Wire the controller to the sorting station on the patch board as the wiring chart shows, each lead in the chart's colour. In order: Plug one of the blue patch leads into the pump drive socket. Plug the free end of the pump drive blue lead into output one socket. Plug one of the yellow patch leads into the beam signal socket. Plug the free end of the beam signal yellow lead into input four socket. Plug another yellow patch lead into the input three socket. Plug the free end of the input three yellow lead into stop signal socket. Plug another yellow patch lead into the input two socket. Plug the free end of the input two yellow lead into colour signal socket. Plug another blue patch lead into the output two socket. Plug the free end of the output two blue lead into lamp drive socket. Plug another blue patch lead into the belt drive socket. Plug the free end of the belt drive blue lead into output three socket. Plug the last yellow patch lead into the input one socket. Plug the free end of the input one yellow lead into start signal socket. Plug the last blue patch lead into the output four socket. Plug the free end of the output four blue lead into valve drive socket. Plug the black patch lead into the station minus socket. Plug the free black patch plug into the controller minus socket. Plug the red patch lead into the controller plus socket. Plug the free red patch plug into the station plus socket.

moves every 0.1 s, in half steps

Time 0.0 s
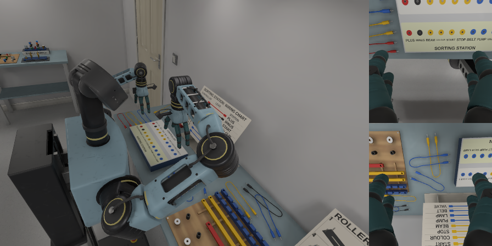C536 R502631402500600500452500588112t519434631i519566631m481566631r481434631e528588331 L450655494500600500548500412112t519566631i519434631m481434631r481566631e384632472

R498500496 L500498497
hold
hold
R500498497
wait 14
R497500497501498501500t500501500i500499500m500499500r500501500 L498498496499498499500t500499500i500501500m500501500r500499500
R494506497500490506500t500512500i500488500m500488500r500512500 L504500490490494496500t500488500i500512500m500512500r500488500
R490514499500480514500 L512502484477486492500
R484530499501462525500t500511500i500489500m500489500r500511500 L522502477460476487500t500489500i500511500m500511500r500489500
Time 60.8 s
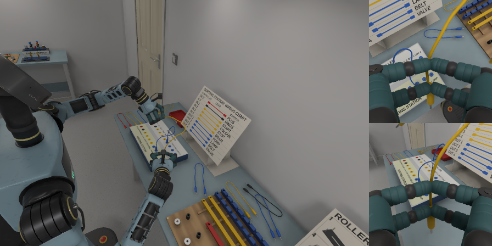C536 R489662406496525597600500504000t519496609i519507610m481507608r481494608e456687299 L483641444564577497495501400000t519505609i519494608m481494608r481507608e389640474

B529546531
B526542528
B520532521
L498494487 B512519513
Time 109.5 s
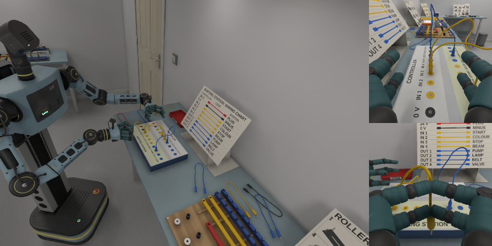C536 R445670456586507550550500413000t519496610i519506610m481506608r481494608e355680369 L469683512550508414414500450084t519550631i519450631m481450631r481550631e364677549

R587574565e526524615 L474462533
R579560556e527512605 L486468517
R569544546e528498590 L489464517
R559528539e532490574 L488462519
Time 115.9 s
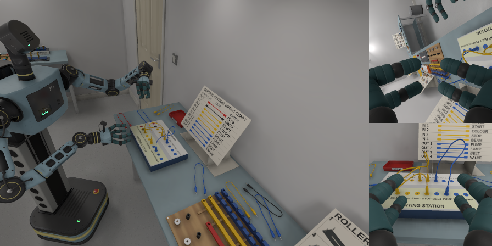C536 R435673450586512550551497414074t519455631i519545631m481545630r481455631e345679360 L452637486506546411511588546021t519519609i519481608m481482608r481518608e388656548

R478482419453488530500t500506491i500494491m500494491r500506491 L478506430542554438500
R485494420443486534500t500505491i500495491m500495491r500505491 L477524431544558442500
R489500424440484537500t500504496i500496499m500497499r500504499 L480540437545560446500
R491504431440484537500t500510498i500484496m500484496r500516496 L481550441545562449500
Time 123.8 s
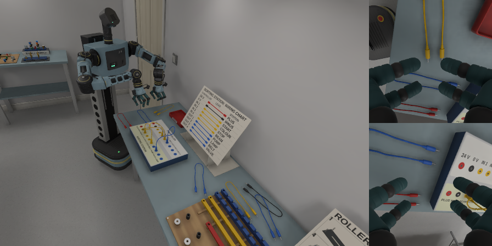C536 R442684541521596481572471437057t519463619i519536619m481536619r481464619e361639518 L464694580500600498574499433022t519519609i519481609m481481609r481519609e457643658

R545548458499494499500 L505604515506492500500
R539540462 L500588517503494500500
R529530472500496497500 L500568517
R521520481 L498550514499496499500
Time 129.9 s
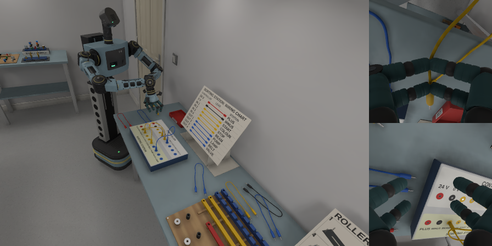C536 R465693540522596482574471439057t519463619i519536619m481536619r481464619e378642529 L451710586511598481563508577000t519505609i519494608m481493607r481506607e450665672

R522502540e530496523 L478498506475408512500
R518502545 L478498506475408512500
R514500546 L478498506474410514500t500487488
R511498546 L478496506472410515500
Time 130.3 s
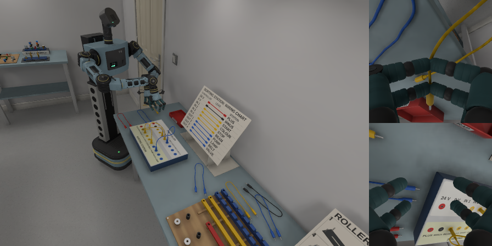C536 R468693548523596482574471439057t519463619i519536619m481536619r481464619e383642533 L447709587516595473511525596000t519505609i519494608m481493607r481506607e445672675

R508500546 L479496508469412518500
R507500548 L479496511469412518500
R506500549 L481496512468412519500
R504500548 L482496513467412521500
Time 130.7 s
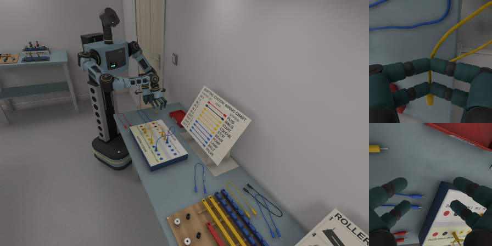C536 R470693556523596482574471439057t519463619i519536619m481536619r481464619e386642537 L444709588522591466457540581000t519505609i519494608m481493607r481506607e437680679

R504500548 L483496515465414522500
R506500547 L485496516464416524500
R506500547 L488496519464416524500e440530529
R506500547 L492496520461416524500e437528529
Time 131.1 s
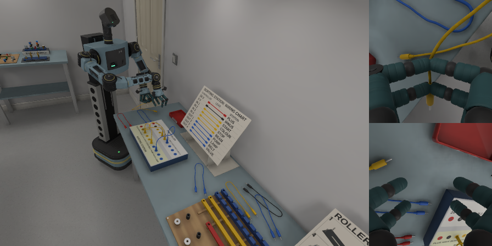C536 R471694564523596482574471439057t519463619i519536619m481536619r481464619e389643541 L442708591528587459419544538000t519504608i519494608m481493607r481506607e426686684

R504500542 L496494521460416525500t500487488e434526529
R505500541 L499494521458418527500
R504498537 L501494523457420528500
R502498532 L503494523457422528500
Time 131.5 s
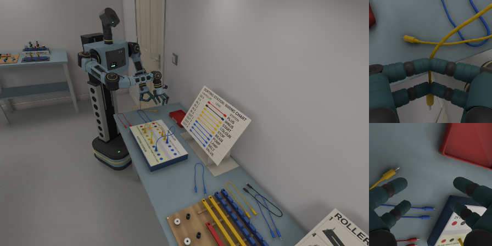C536 R472694571523596482574471439057t519463619i519536619m481536619r481464619e392643545 L442707594536581454407531482000t519504608i519494608m481493607r481506607e413691689

R501500528 L508496524456422530500
R502500524 L511496524454422528500
R501500520 L513496524454426528500e417502518
R500498517 L513494524456432527500e421498514
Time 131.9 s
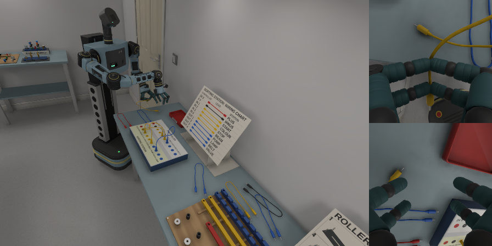C536 R473694576523596482574471439057t519463619i519536619m481536619r481464619e394644547 L445706599544575450423503437000t519504608i519494608m481493607r481506607e398692693

R499500513 L511494521462444522500e437496509
R500500511 L509496517471458516500
L505498510483476509500
hold
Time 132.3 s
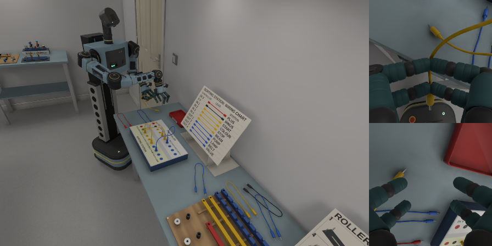C536 R473694577523596482574471439057t519463619i519536619m481536619r481464619e394644549 L446705601548571449441484421000t519504608i519494608m481493607r481506607e388692694

Lt500489491i500516486m500514487r500486487
Lt500492493i500512490m500511491r500490491
Lt500494495i500509493m500508494r500493494
hold
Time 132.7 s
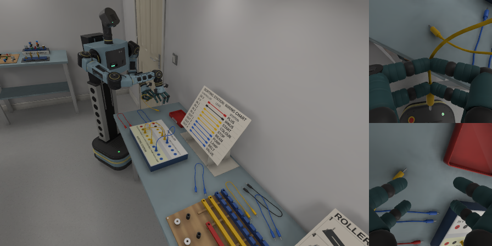C536 R473694577523596482574471439057t519463619i519536619m481536619r481464619e394644549 L447705601549571449441484421000t519504608i519494608m481493607r481506608e388691694

hold
Lr500492494
R496498499 L497500497
hold
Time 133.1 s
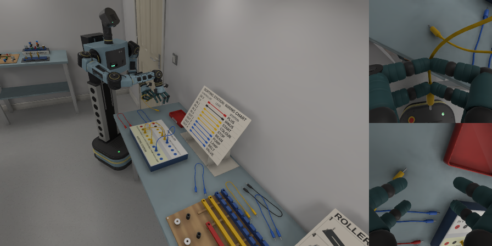C536 R473694577523596482574471439057t519463619i519536619m481536619r481464619e394644549 L446705601549571449441484421000t519504608i519494609m481493608r481506608e388691694

hold
L497498500
R499500501
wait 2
R490502502499486501500t500512491i500488491m500488491r500512491 L491498492
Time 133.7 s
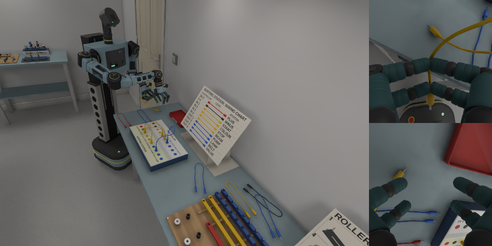C536 R473694577523596482574471439057t519463619i519536619m481536619r481464619e394644549 L446705601549571449441484421000t519504608i519494609m481493608r481506608e388692694

R483506503499470504500e491496483 L483498484497502500500
R476510505496446507500t500511492i500489491r500511491e485498475 L471498470494504503500
R472512504493430510500t500508496i500492495m500492495r500508495e485494472 L461500457493506504500
R470514505493416513500t500503499i500496498m500498498r500507498 L447500442495508506500
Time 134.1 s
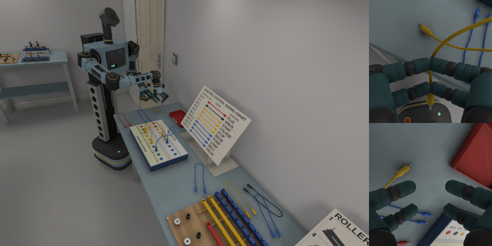C536 R469696578524596486588473462031t519477610i519524610m481525610r481476610e392643545 L442705596547570446439481423000t519504608i519494609m481493608r481506608e386692691

R472512506495412514500t500504499i500496499m500497499r500503499 L439500431495510506500
R473512505495410514500i500497499m500497499r500503499 L434498424496510504500
R476512505493408513500t500506497i500492496m500491496r500507496 L431498421497510503500t500492494i500512491m500510492r500490492e487498447
R476512505493408513500t500501500i500497499m500497499r500503499 L430498420500510500500t500491493i500513489m500512490r500488490e490496444
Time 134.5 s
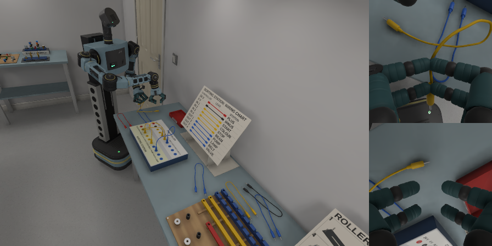C536 R465698579521598494597480516022t519481608i519520608m481520608r481481608e389643540 L431705583542570442436478427000t519504608i519494609m481493608r481506608e383692683

R478510506493408516500t500504497i500493496m500493496r500508496 L429498427503510497500t500490491i500515486m500513488r500487488e503496448
R478512506493408516500t500498502i500502502m500501502r500498502 L437498459507508493500t500488490i500517484m500515486r500485486e503498470
R478512506493408516500 L450498500510502490500t500487489i500518482m500516484r500483484
R478514506493408513500m500503503 L480500547511492488500t500488489i500517483m500516485r500484485
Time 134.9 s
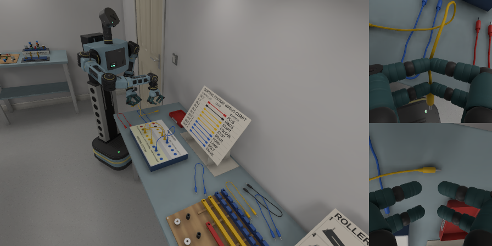C536 R461701580514599500574490567019t519482608i519517608m481517608r481483608e389642539 L420705574542571443432483428000t519504608i519494608m481493608r481506608e383691677

R479514508493408513500 L505500579512484487500t500490492i500514488m500513489r500487489
R476518508493408513500 L521498594512478487500t500491493i500513489m500512490r500488490
R476522508493410513500 L527500594512478487500t500490492i500515487m500513489r500487488e493498554
R476526508493420513500 L525500584511478488500t500489490i500517484m500515486r500485486e497498547
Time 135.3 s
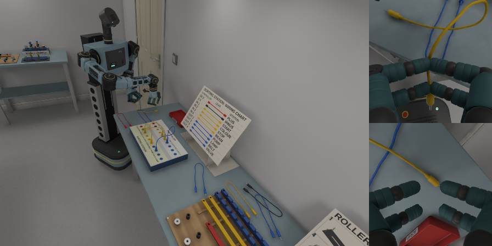C536 R457704581505600502527497596022t519481609i519519609m481519609r481481609e389642540 L422705589553571453439493421000t519504609i519494609m481493608r481506608e380691686

R478530506495436509500 L522500570510482493500t500487489i500518482m500517484r500483484
R482536505497462506500 L516500553508486494500t500487488i500519481m500517483r500483483
R487536505e502506504 L511500535507490496500
R492528503499496501500e502504504 L505500521
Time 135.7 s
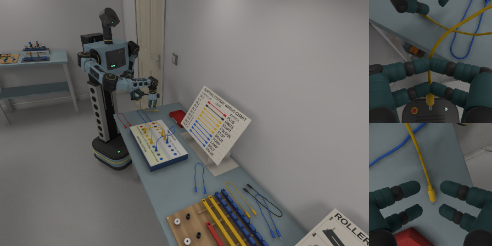C536 R454710582500600500498500600022t519481609i519519609m481519609r481481609e389643541 L425705599559571462446499416000t519504608i519494608m481493608r481506608e379690692

L502500510501496499500t500489491i500516485m500515487r500486487
Lt500492493i500513490m500511491r500489491
Lt500494495i500510493m500508494r500492494
hold
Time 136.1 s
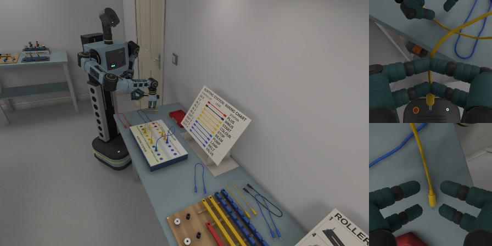C536 R453712582500600500497500600022t519481609i519519609m481519609r481481609e390643541 L426705600560571463448500415000t519504609i519494609m481493608r481506608e379690692

R499500501500498500500 Lt500493495
R494512500500490500500
R490526499500480500500
R487536499500482500500
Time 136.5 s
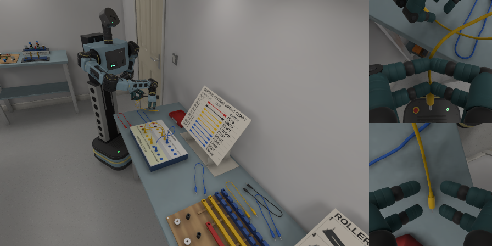C536 R453714582500600500492500600022t519481609i519519609m481519609r481481609e389644541 L426705600560571463448500415000t519504609i519494609m481493608r481506608e379690692

R489538498
R493534499
R496526499t500505500i500495500m500495500r500505500
R499516501
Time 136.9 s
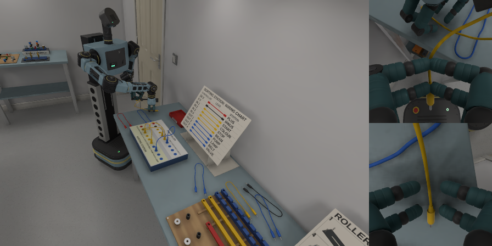C536 R451720581500600500488500599021t519482609i519518609m481518609r481482609e389647542 L426705600560571463448500415000t519504609i519494609m481493608r481506608e379690692

R499508501t500505500i500495500m500495500r500505500
R499504501t500505500i500495500m500495500r500505500
Rt500505500i500495500m500495500r500505500
Rt500505500i500495500m500495500r500505500
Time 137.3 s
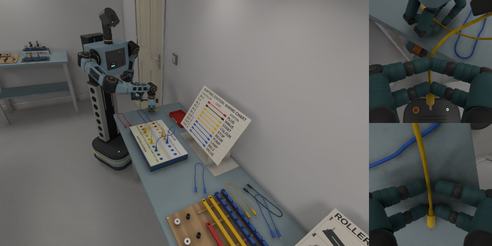C536 R451721581500600500488500599007t519489609i519512609m481512609r481488609e389648542 L426705600560571463448500415000t519504609i519494609m481493608r481506608e379690692

Rt500505500i500495500m500495500r500505500
Rt500505500i500495500m500495500r500505500
Rt500505500i500495500m500501500r500499500
Rt500502498i500497498m500497498r500503498
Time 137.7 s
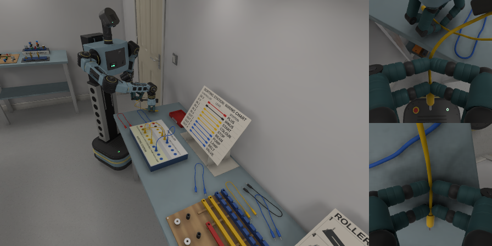C536 R451721581500600500488500599000t519492610i519509610m481509610r481491610e389647542 L426705600560571463448500415000t519504609i519494609m481493608r481506608e379690692

Rt500508494i500488491m500488491r500512491
Rt500512489i500482483m500481484r500519484
Rt500514487i500480480m500480481r500520481
R499498501t500513488i500481482m500481482
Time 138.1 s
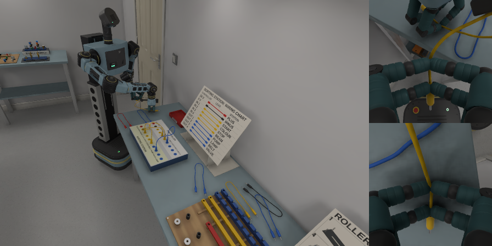C536 R451721581500600500488500599000t519494608i519506607m481506607r481494608e388648542 L426705600560571463448500415000t519504609i519494609m481493608r481506608e379690692

R499494501t500511491i500484486m500484486r500516485
R499486501i500484485
R499480501t500510492i500486488m500486488r500514487
R499474501t500507495i500489492m500490492r500511492
